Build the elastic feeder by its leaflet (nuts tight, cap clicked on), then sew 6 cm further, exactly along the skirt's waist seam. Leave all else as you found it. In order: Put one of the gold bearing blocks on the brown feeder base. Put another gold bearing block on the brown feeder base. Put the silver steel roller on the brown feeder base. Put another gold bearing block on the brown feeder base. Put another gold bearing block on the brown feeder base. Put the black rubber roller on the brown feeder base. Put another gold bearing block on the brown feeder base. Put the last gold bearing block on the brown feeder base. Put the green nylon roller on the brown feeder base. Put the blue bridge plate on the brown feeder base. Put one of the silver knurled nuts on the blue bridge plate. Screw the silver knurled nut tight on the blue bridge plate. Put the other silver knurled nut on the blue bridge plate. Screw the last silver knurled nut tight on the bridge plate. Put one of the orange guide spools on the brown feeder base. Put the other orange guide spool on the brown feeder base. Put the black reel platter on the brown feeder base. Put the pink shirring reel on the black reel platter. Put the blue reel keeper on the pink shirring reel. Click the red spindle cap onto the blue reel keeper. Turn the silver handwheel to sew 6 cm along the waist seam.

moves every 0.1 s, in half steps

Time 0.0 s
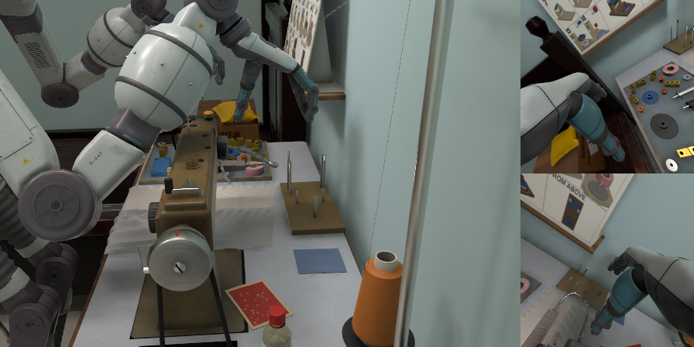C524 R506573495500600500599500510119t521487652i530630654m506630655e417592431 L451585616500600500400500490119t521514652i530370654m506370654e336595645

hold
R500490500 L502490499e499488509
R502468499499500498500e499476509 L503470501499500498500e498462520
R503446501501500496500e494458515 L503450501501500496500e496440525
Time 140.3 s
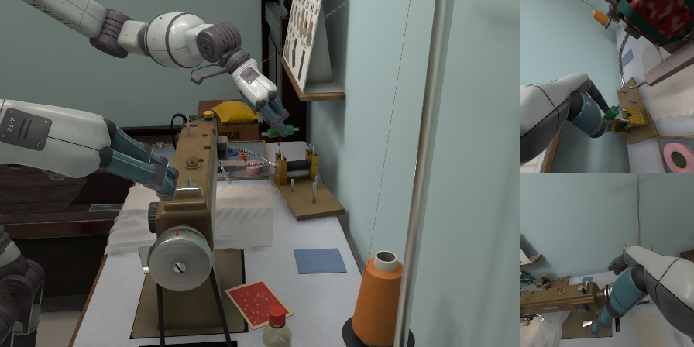C524 R454557385514571569598500480119t521486652i530630654m506630655e330581381 L512596532549586513460508591005t520459653i523423655m509445578e391552625

L563546500496524499500
L537552503496512499500
L518546503497506499500
L506528504
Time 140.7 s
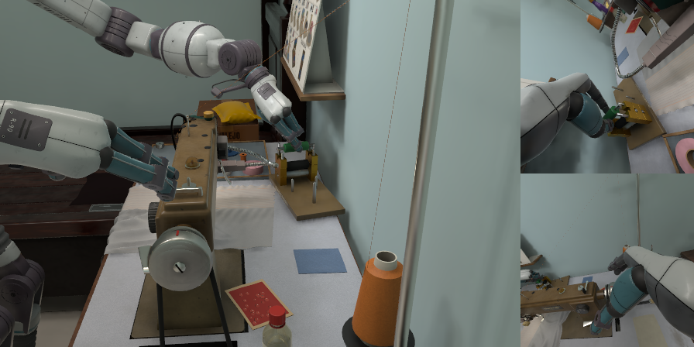C524 R454557385514571569598500480119t521486652i530630654m506630655e330581381 L520606532550586508469510594005t520459653i523423655m509445578e397550621

Lt501488497i502512497
L500502500t501490497i502511497
Lt501495498i501506498
hold
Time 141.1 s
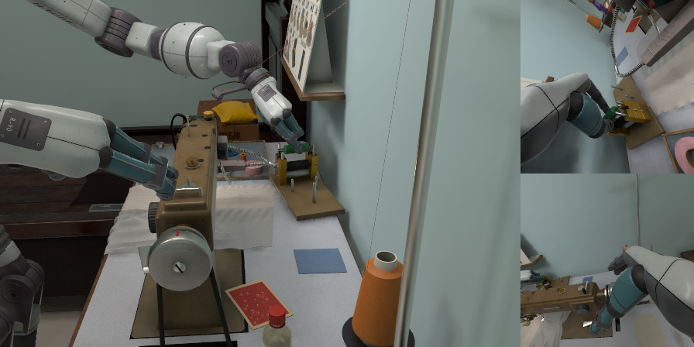C524 R454557385514571569598500480119t521486652i530630654m506630655e330581382 L520606532550586507469510594006t519460653i524423655m509445578e397550621

hold
L498502501t501493499
L498508501500498500500
L500512500
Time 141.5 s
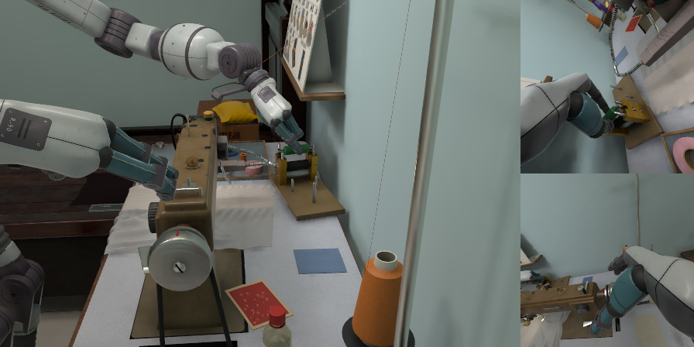C524 R454557385514571569598500480119t521486652i530630654m506630655e330581382 L520607533550586508468510594006t520460653i524423655m509445578e397551621

L500512500
L500510500502500499500
L498512501
L500510500
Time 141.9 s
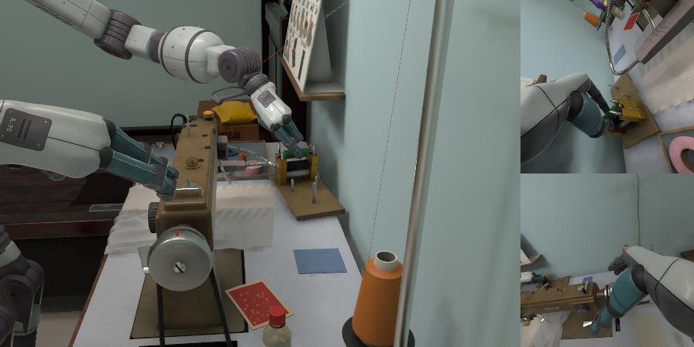C524 R454557385514571569598500480119t521486652i530630654m506630655e330581382 L520610533550586509468509594006t520460653i524423655m509445578e396552620

L500510500
L499510498
L499512498
L500506500
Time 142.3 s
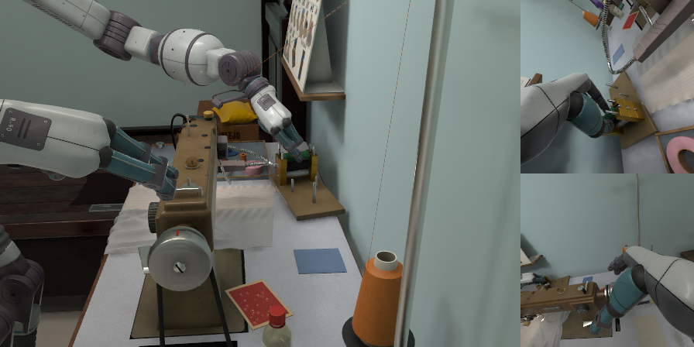C524 R454557385514571569598500480119t521486652i530630654m506630655e330581382 L520611532550586508468510594006t519460653i524423654m509445578e396553619

L500506500t501492498i501508498
Lt501491498i501509498
L500500500t502489497i502511497
Lt502487496i502512496
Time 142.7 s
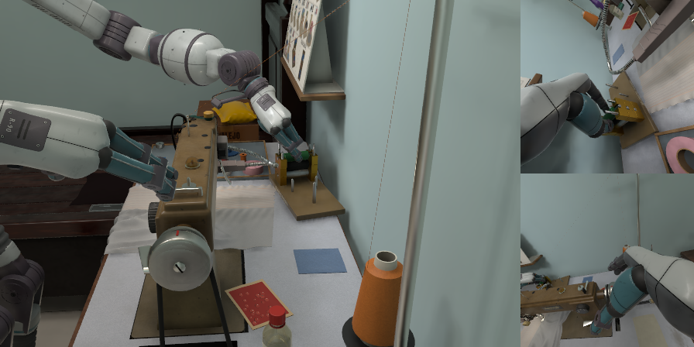C524 R454558385514571569598500480119t521486652i530630654m506630655e329581382 L520611533550586509468509594005t519459653i524423655m509445578e396553620

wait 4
Lt502489497i502511497
Lt501495499i501505499
Lt500501500i499500500
L500502500i500499500
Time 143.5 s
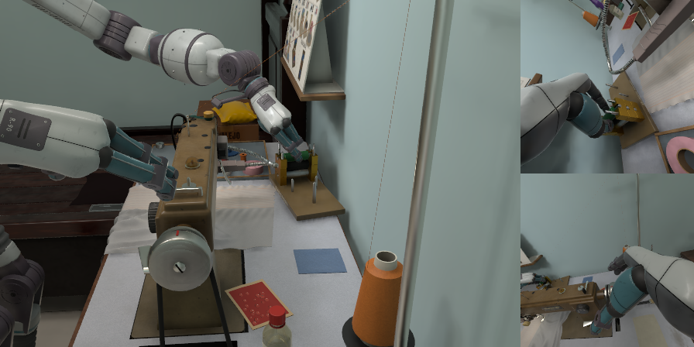C524 R454557385514571569598500480119t521486652i530630654m506630655e330581382 L520611532550586509468509594006t519460653i524422655m509445578e396553620

hold
Lt500501500i500499500
Lt500502500i499498500
Lt500503500i499498500
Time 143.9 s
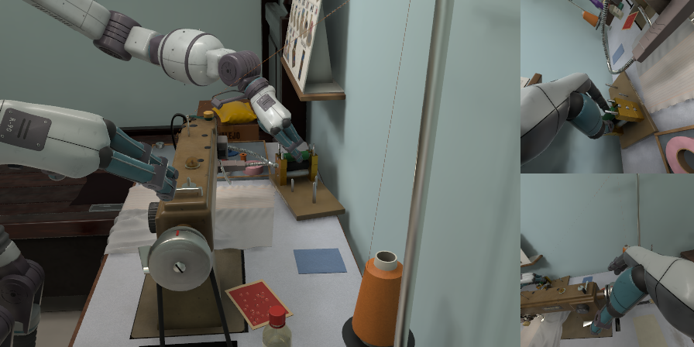C524 R454557385514571569598500480119t521486652i530630654m506630655e329581382 L520612533550586509468509594009t518462653i523420655m509445578e396553620

hold
Lt502503500i500499500m500501506
Lm500502509
L498486501
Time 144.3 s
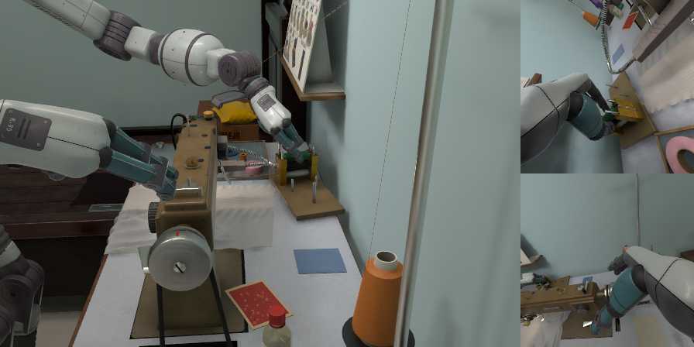C524 R454557385514571569598500480119t521486652i530630654m506630655e330581382 L520612533550586509468509594012t520465653i523418655m509446584e396553620

L493468504t501501500m500500503
L480450509m500500503
L464442512500498500500m500501504
L448448515500490500500m500500503
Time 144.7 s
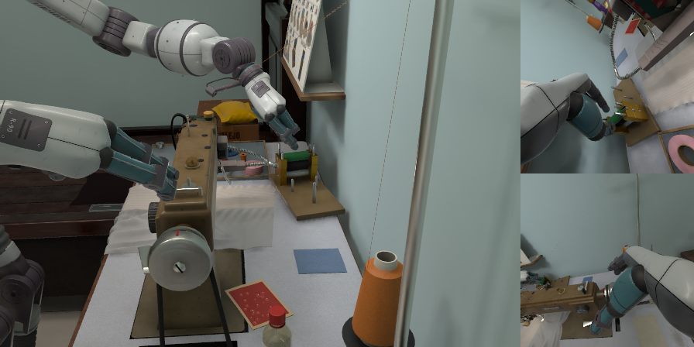C524 R454557385514571569598500480119t521486652i530630654m506630655e330581382 L515602534551586509467510594013t521466653i523418655m509447589e394550625

L433464514500478500500t501501500i500499500m500499503
L416488513503464501500t500505500i499495500
L406504514506450500500t501508500i499492500
L398516517506442500500t500510500i498490500m500499501
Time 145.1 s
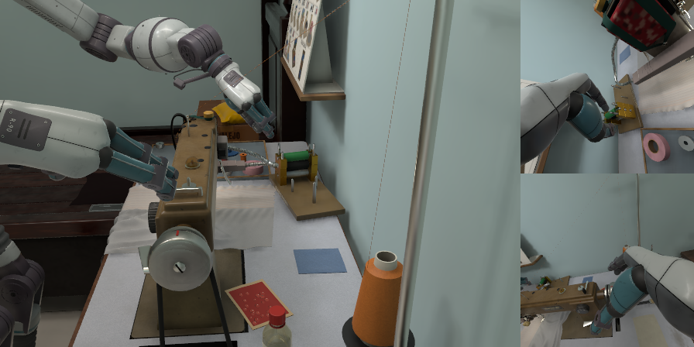C524 R454557385514571569598500480119t521486652i530630654m506630655e329581382 L498598538546586522445508583020t521470653i522414655m509446592e380557629

L392526519506436498500t500509500i499491500
L389532522508436499500
L388536524509438501500
L388538524507442502500
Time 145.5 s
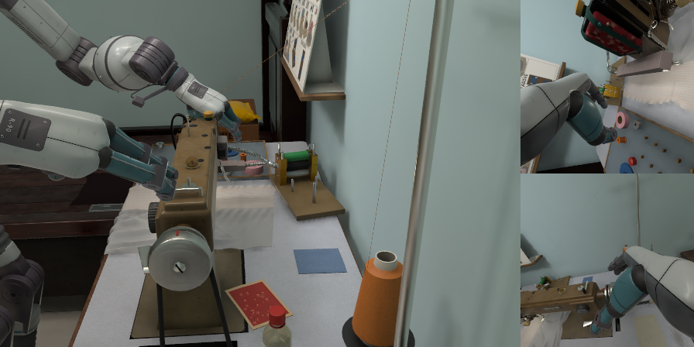C524 R454557385514571569598500480119t521486652i530630654m506630655e329581382 L473604544531585543414506550033t521479653i521405655m509445593e363573622

L387542523507444502500
L387542523507450502500e435544463
L387538523508456504500e436534473
L390534524508462504500e432526480
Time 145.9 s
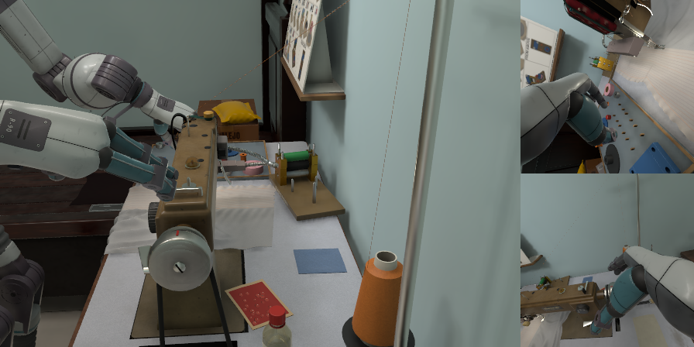C524 R454557385514571569598500480119t521486652i530630654m506630655e330581382 L448612550512584553401504516034t521479653i521405655m509445593e347582616

L391534521505470503500e429518490
L407532518503478503500e436510498
L432530516503484503500e454506501
L461522511503490503500
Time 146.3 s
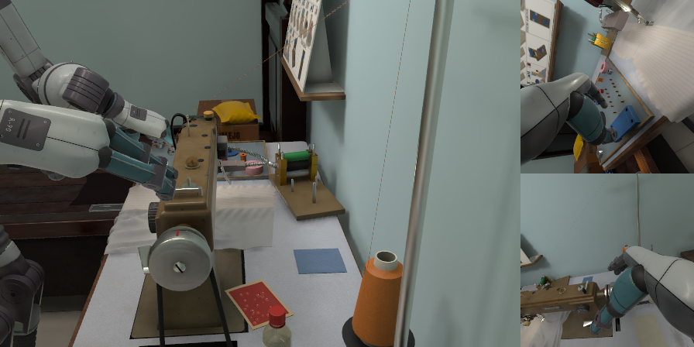C524 R454557385514571569598500480119t521486652i530630654m506630655e330581382 L428618555502583555400503498034t521479653i521405655m509445593e333584616

hold
hold
L500502500
hold
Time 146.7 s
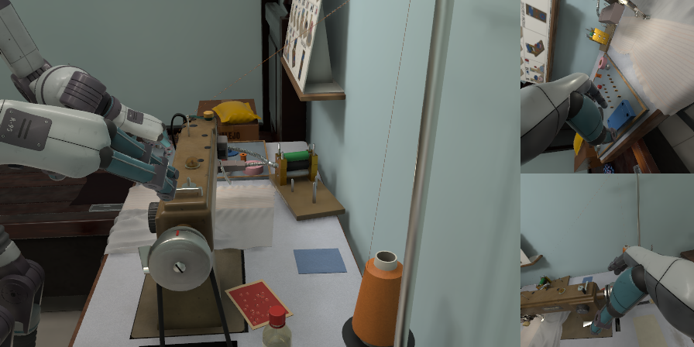C524 R454557385514571569598500480119t521486652i530630654m506630655e330581381 L426619555500583556400502497034t521479653i521405655m509445593e332585616

hold
L499514504
L501530508
L501538508
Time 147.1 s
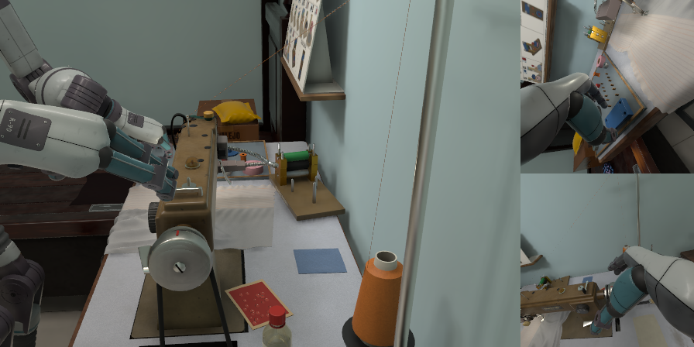C524 R454557385514571569598500480119t521486652i530630654m506630655e330581381 L426623556499583556400502496034t521479653i521405655m509445593e331584616

L500532506
L499520503
hold
hold
